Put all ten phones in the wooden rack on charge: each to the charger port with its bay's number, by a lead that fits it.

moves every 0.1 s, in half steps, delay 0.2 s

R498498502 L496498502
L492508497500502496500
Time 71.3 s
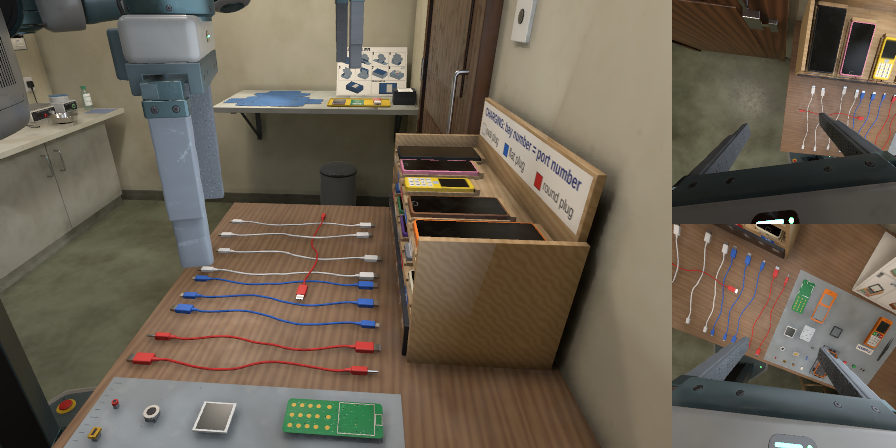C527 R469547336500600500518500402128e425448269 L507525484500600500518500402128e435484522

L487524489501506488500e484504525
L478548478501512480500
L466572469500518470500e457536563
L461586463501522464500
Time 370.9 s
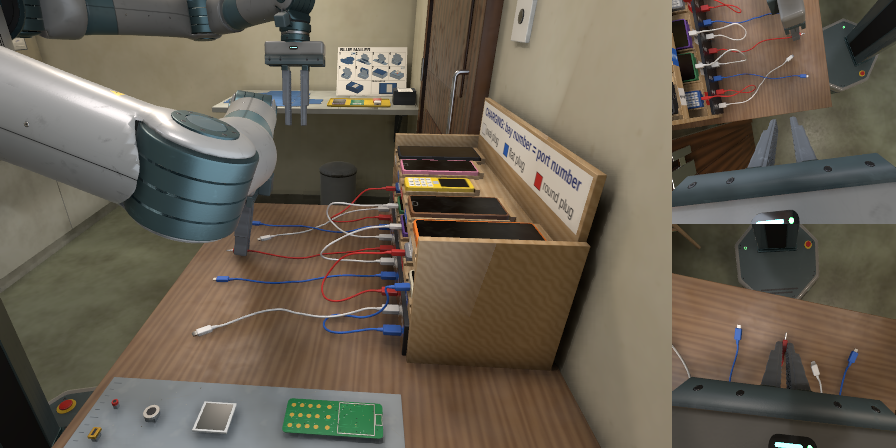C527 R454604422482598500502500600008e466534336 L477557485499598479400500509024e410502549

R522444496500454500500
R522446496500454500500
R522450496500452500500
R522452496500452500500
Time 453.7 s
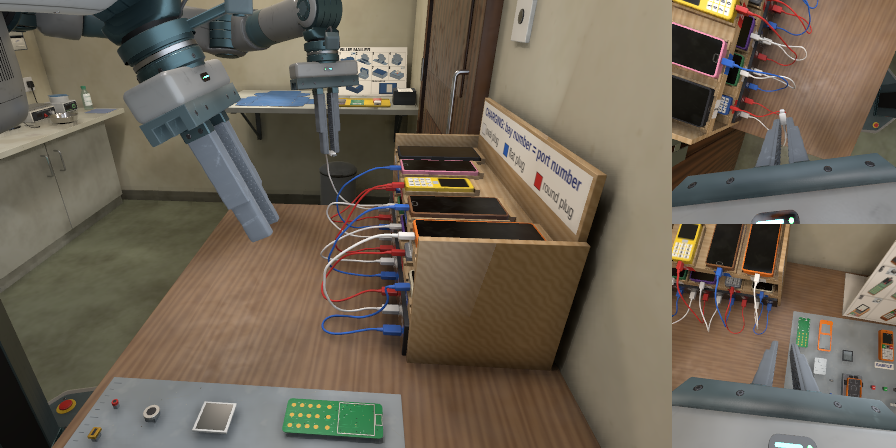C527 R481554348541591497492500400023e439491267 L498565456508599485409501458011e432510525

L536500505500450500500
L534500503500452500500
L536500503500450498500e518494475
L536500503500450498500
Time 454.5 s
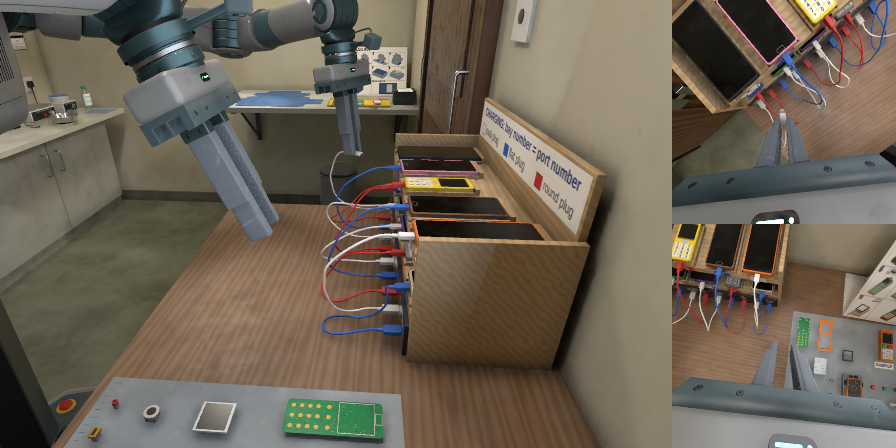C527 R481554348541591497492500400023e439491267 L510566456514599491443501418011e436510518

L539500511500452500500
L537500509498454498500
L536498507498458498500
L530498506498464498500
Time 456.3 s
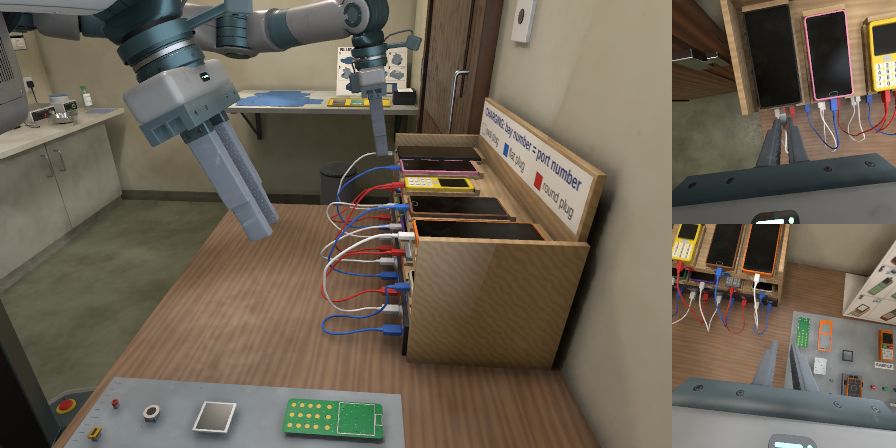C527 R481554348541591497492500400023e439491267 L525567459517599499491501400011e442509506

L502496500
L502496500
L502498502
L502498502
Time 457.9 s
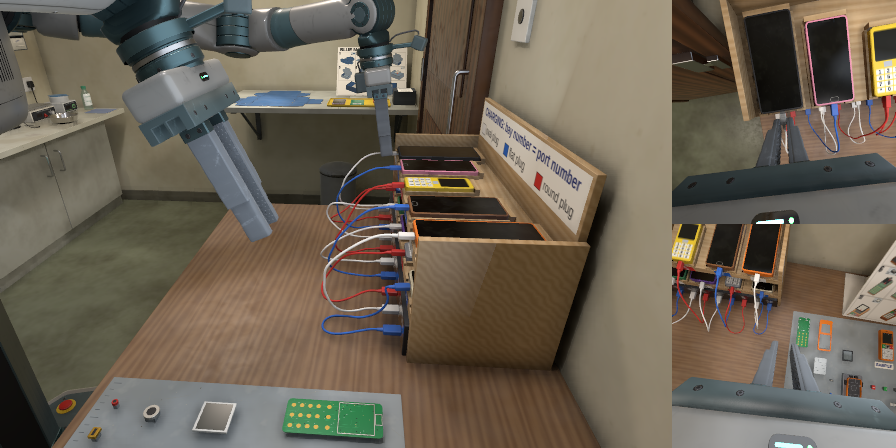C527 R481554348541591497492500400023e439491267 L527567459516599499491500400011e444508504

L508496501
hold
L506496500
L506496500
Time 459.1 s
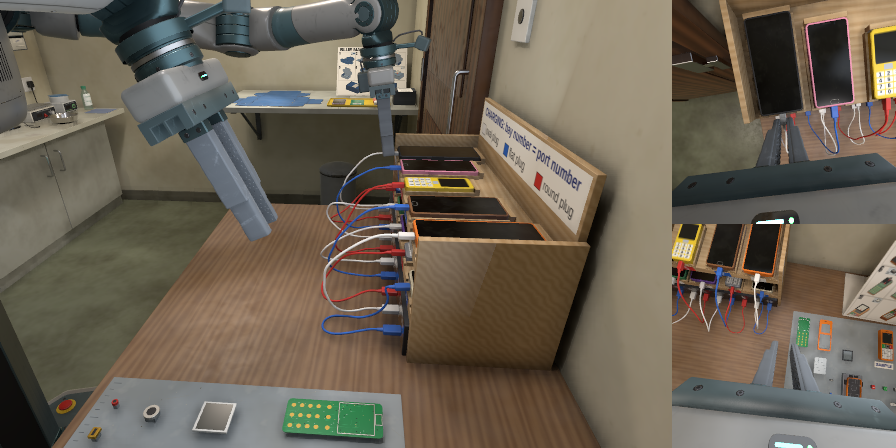C527 R480554348541591497492500400023e439491267 L528567458515599499491501400011e444508502

hold
hold
L498496502498498496500
L496496502
L494498502
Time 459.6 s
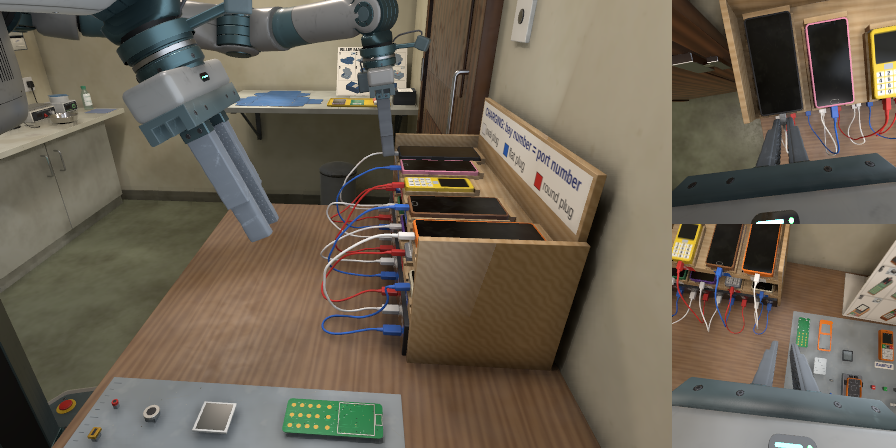C527 R481554348541591497492500400023e439491267 L528567458515599499491501400011e444508502

hold
hold
hold
hold
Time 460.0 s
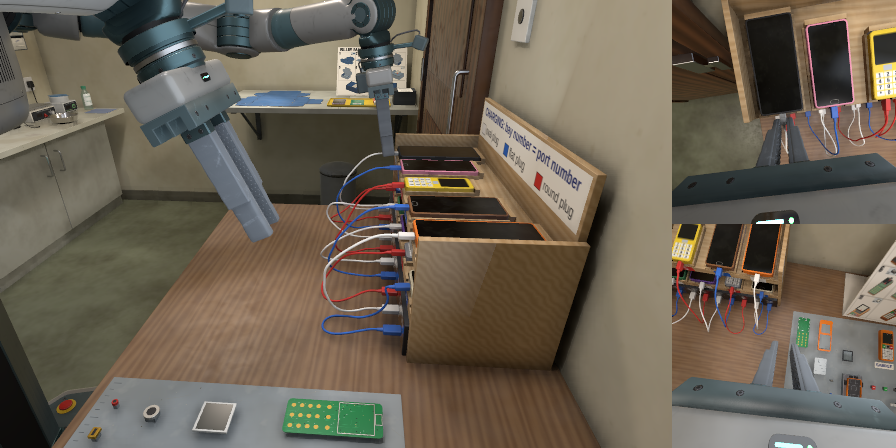C527 R481555348541591497492500400023e439491267 L528567458517599499492500400011e444509504

hold
hold
L494498504
L492498503
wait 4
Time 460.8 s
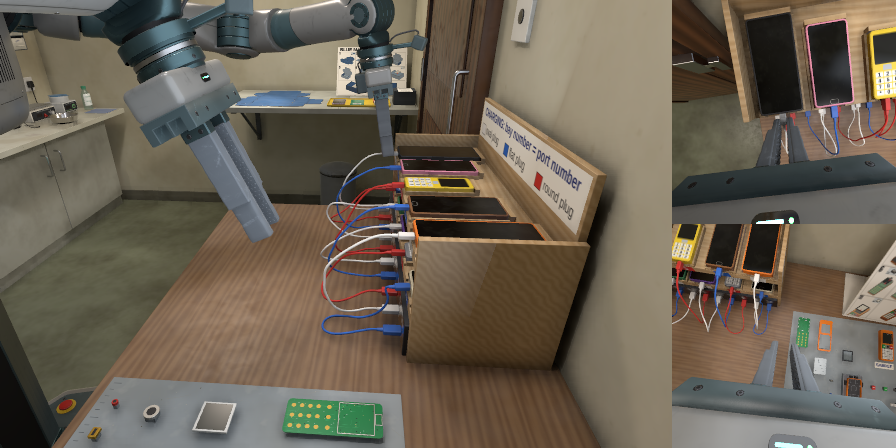C527 R481555348541591497492500400023e439491267 L528567458517598499492500400011e443509505

hold
hold
hold
L496498502500500500500
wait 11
L496498502500500500515
L496498502500500500512
hold
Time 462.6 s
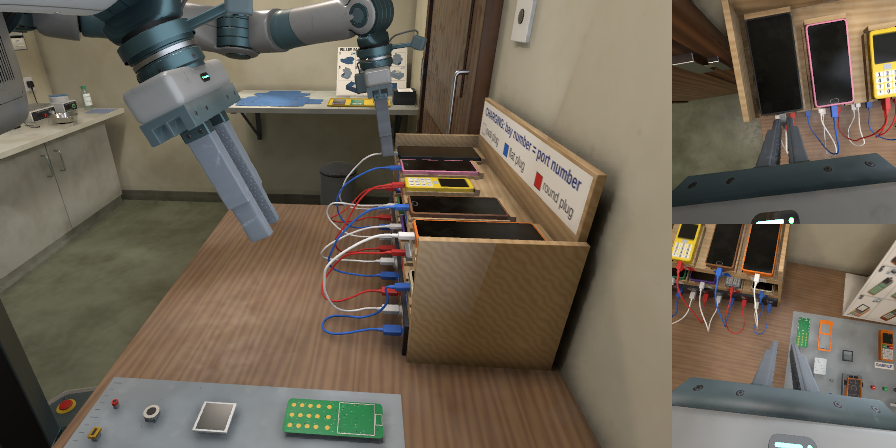C527 R481554348541591497492500400023e439491267 L528567458517598498492500400011e443509505

hold
hold
hold
L498496502500500500477
L496496502
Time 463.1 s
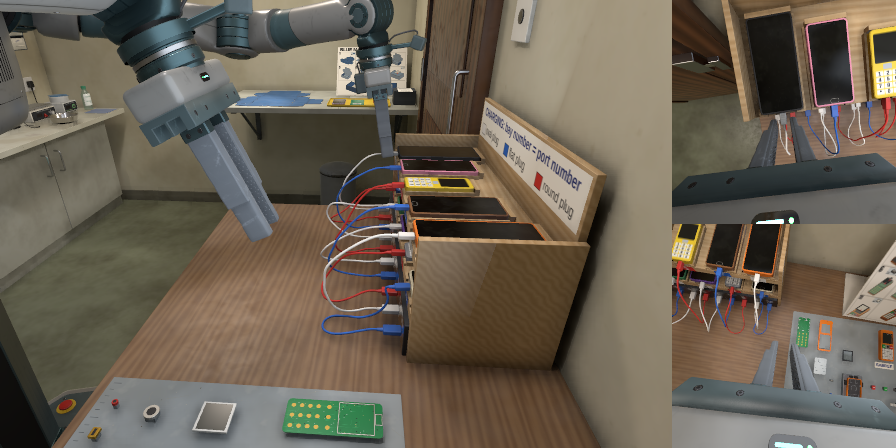C527 R481554348541591497492500400023e439491267 L528567459517598498492500400023e443509505

L494496502
hold
hold
hold
hold
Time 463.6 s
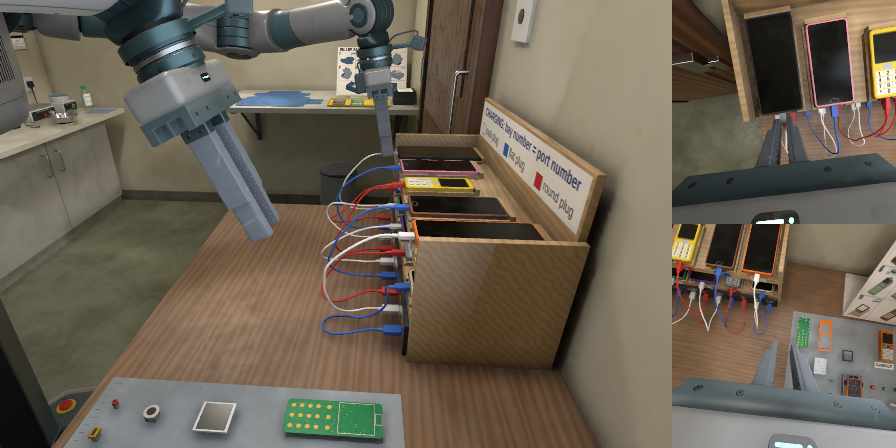C527 R481555348541591497492500400023e439491267 L528567458517598499492500400011e443509505

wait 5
L496494502
hold
L498494502
hold
L500496502
L500498502500500500500
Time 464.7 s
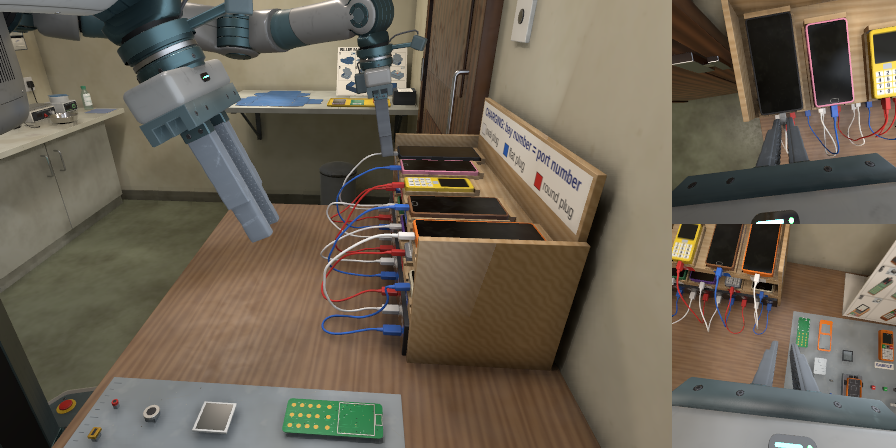C527 R481554348541591497492500400023e439491267 L528567458517599498492500400011e443509505

hold
L500498500
hold
hold
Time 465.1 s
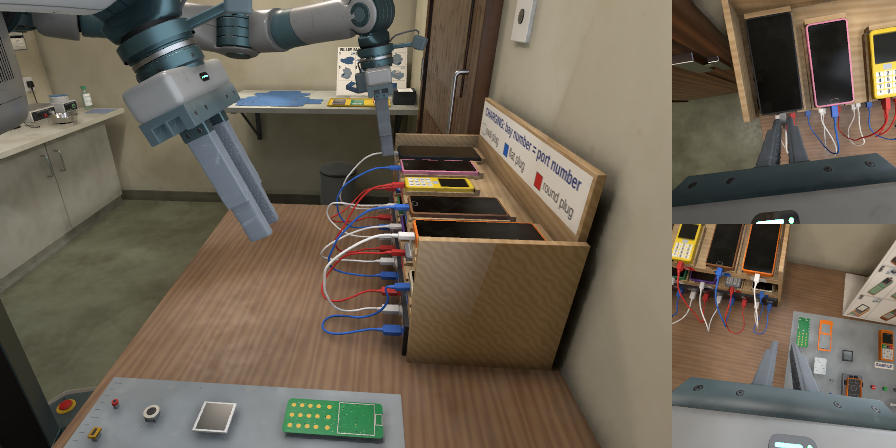C527 R481554348541591497492500400023e439491267 L528567459517599499492500400011e443509504

hold
hold
L500496502
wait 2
L502498502
L502498500
L504498500
L504498500500500498500
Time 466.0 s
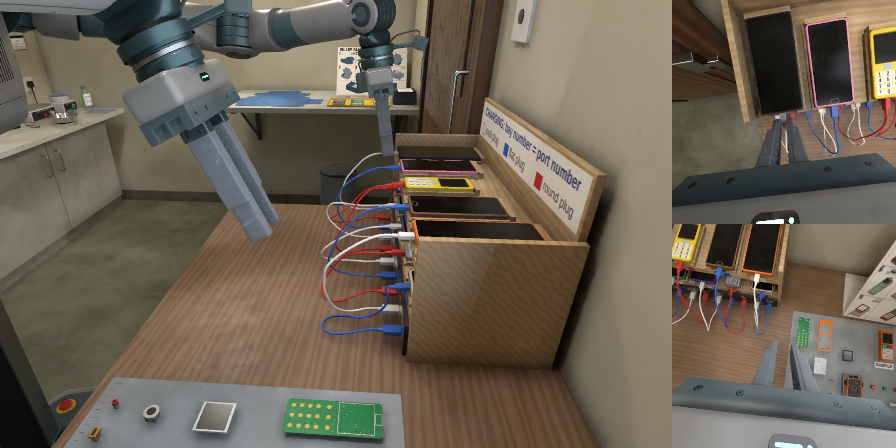C527 R481554348541591497492500400023e439491267 L528567458516599499492500400011e444509503

hold
L504496500
L506496500
hold
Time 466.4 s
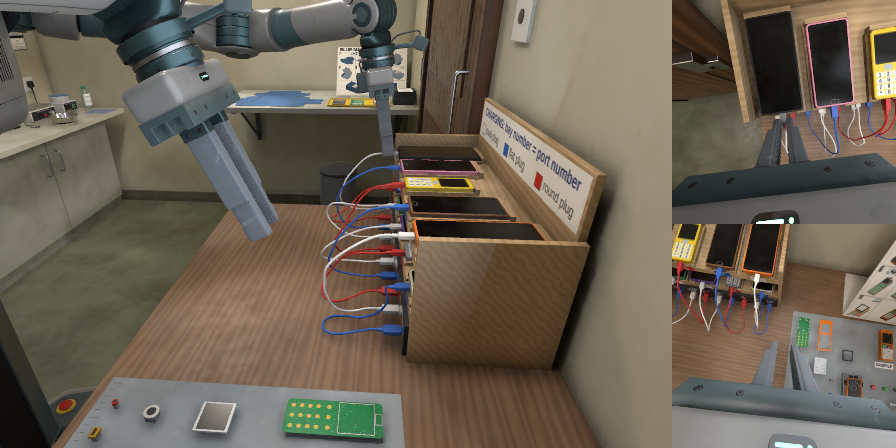C527 R481554348541591497492500400023e439491267 L528567458516599499492500400011e444509503

hold
hold
hold
L504498500
L502496502
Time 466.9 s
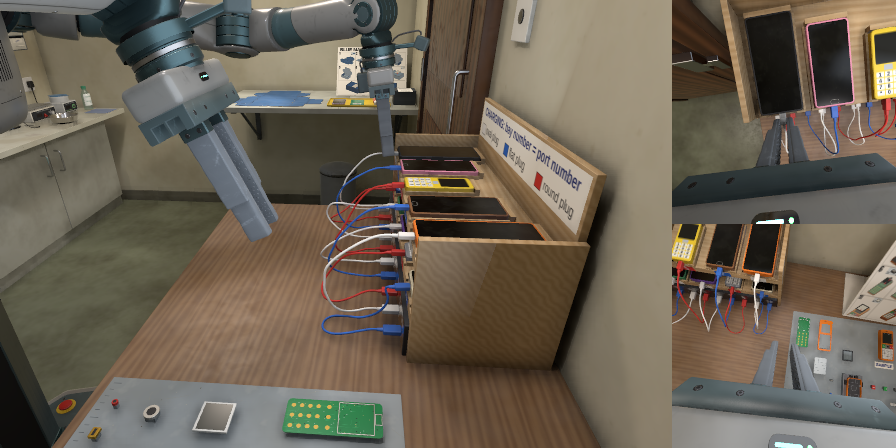C527 R481554348541591497492500400023e439491267 L528567458515599499492500400011e444509502

L500496502
hold
hold
hold
L496498502500500500500
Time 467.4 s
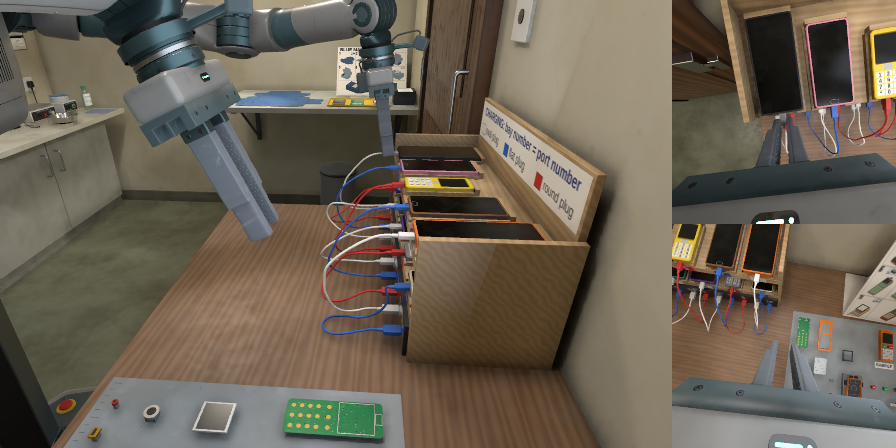C527 R481554348541591497492500400023e439491267 L528567458516599499492500400011e444509503

hold
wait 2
L498498502500500500514
L498498502500500500512
hold
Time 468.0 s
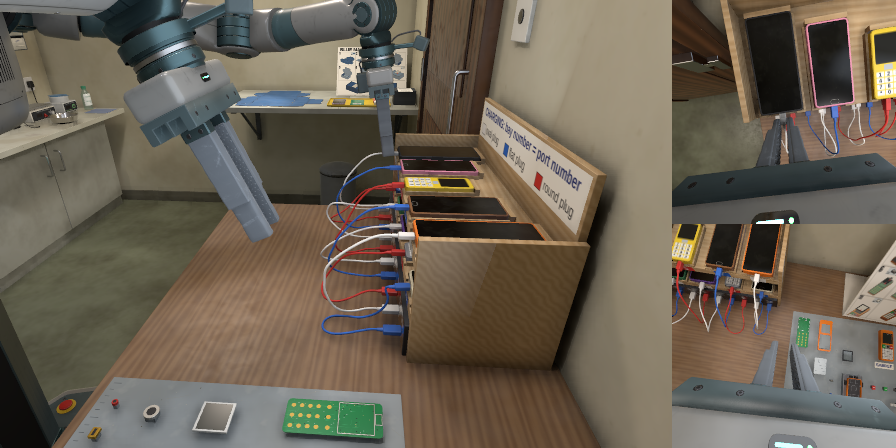C527 R481555348541591497492500400023e439491267 L528567458516599499492500400011e444509503

hold
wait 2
L484476503500500498500
L472454504498500496500
L457442509499500492500
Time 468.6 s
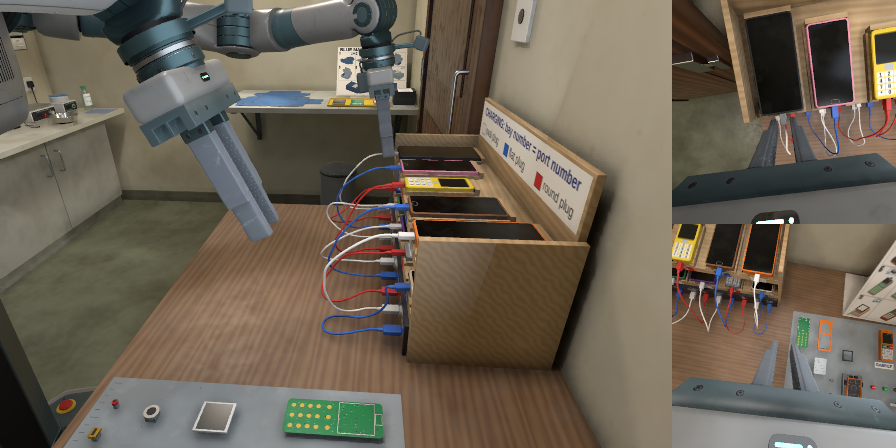C527 R481554348541591497492500400023e439491267 L528567459516599499492500400023e444509503

L445444514499500488500
L434454521499500484500
L430466525497500484500
L444480522497500488500
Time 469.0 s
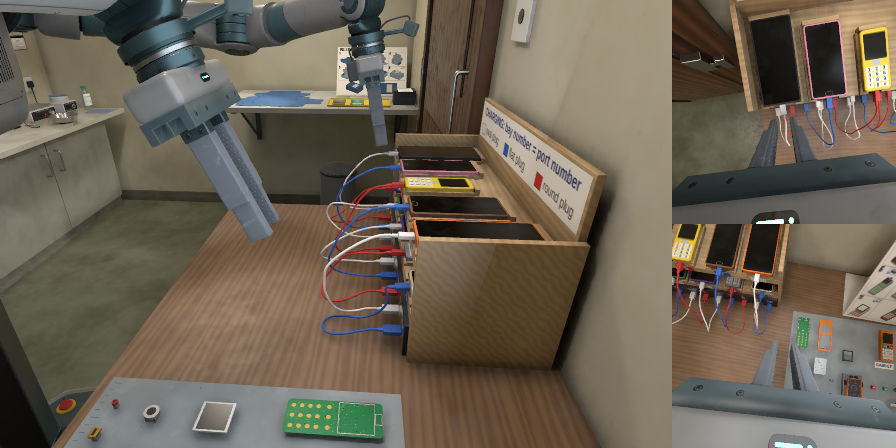C527 R481554348541591497492500400023e439491267 L523560459519598499492501400023e441507510

L465490513
hold
L494498502
hold
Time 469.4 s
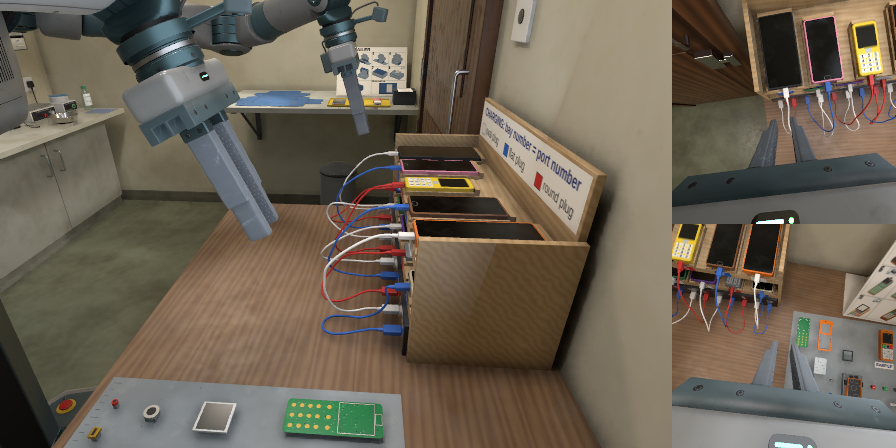C527 R481554348541591497492500400023e439491267 L515556463527596498492500400023e435509521

L496498502
R496496502500500500540 L494496504500500500540
R496496502500500500540 L485496509500500498540
R498498502500500500540 L475496516500500494540
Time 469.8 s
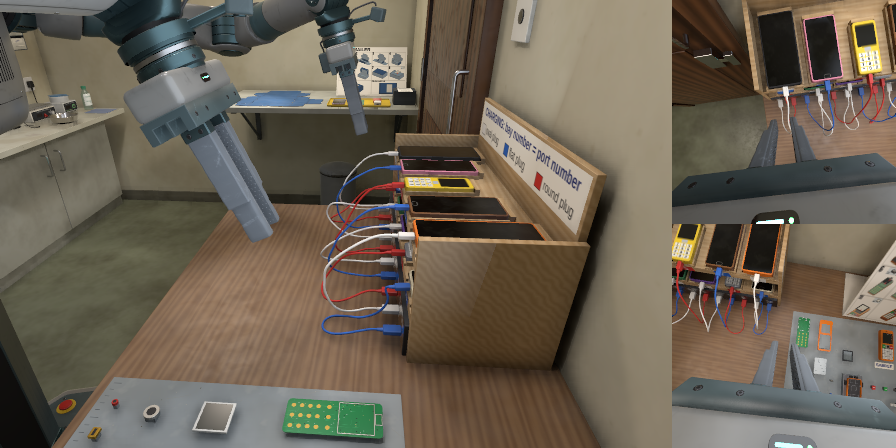C527 R481555348541591497492500400023e439491267 L514556463527596498492500400023e435509521

R498498502500500500540 L456496527501500490540
R498498502500500500540 L441494536499500488540
R498498502500500500526 L431494541499500486524e442508572
L427496543499500486500
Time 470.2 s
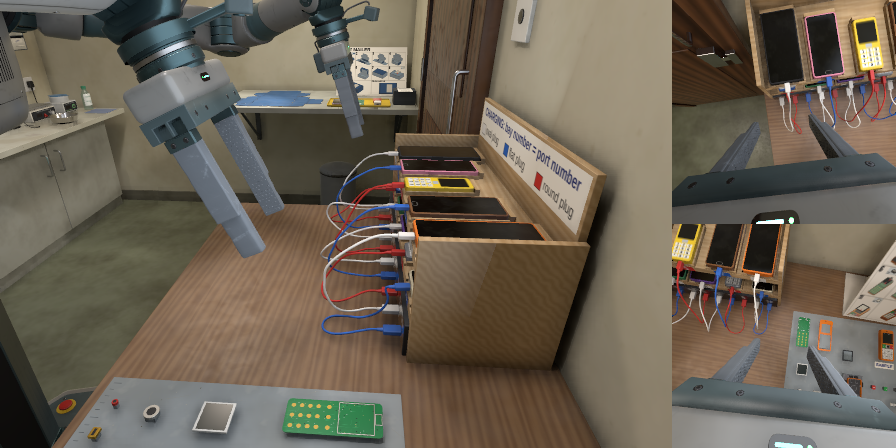C527 R481554348541591497492500400102e439491267 L511555464529596498492500400104e432509525

L423498542499500486500
L425498540499500486500
L435496533
L450496524499500492500
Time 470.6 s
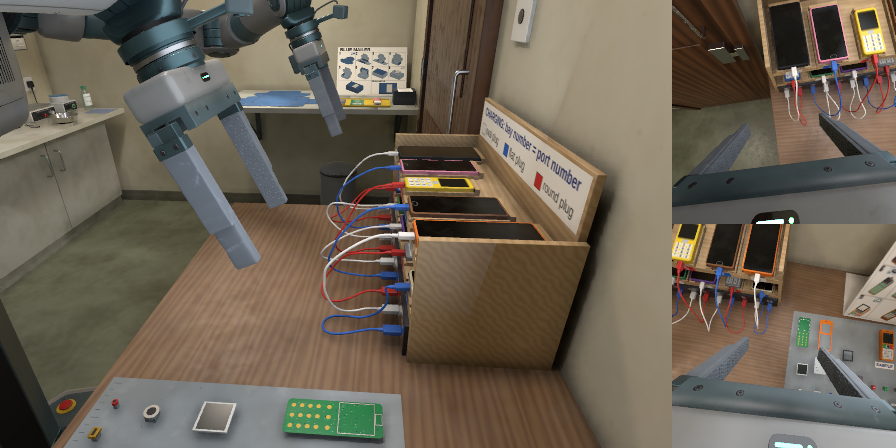C527 R481554348541591497492500400128e439492267 L501555471537593498492501400128e423511536

L469498516
R498498500
hold
hold
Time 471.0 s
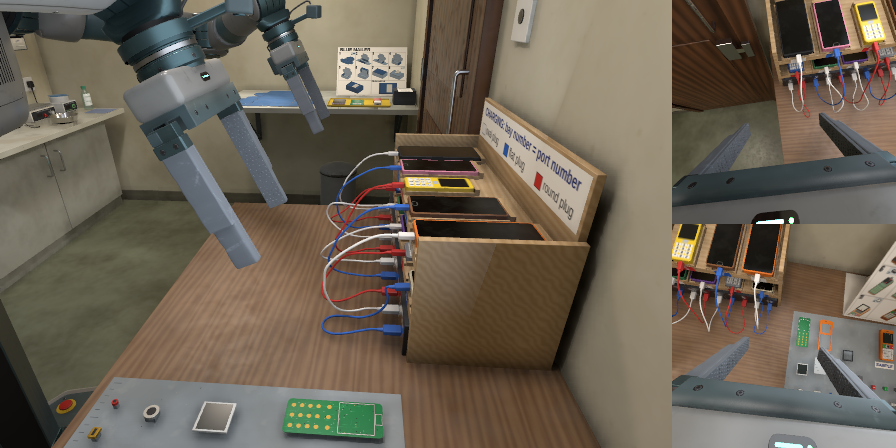C527 R481554348541591497492500400128e439492267 L492555475542591497492501400128e414512544

hold
hold
hold
hold
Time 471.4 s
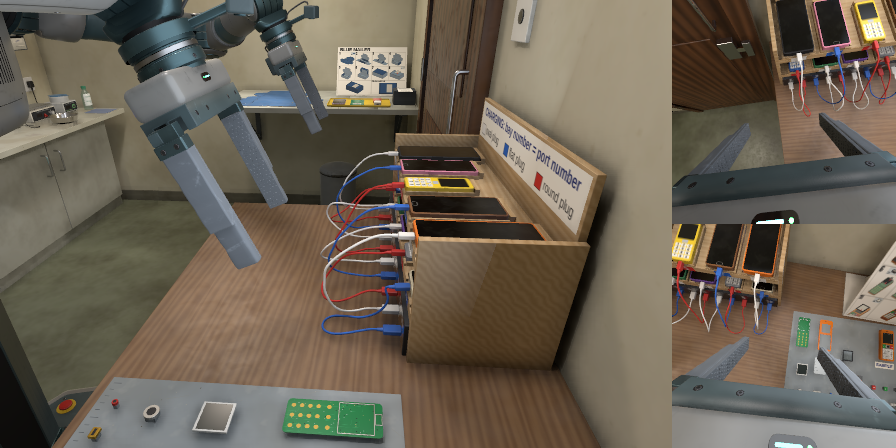C527 R481554348541591497492500400128e439492267 L492555476542591497492500400128e414512544

hold
hold
hold
hold
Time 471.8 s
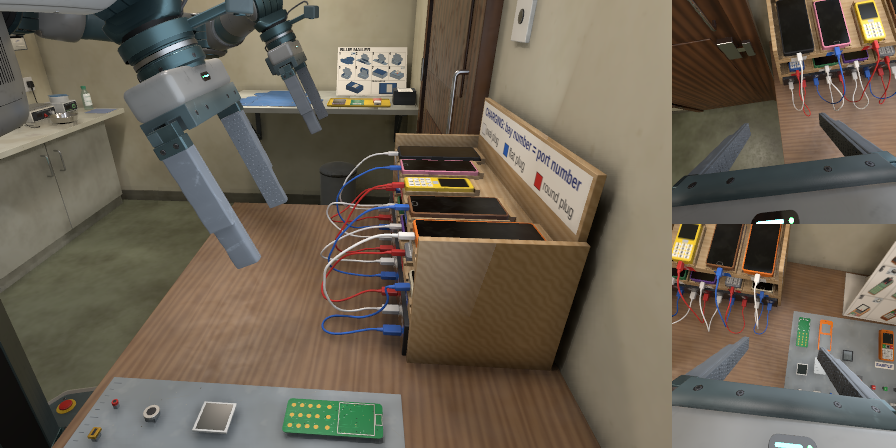C527 R481554348541591497492500400128e439492267 L492555476542591497492500400128e414512545

done
